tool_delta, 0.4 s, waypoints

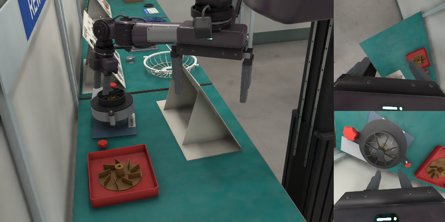R -248 559 1135, -19 98 -5, 63 8 -77, 46. L 67 305 595, 0 100 0, -94 0 34, 110. Base. Camera 1514, -2 50 86, 100 4 0

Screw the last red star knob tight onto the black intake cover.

R478530513501499400500 L500500500
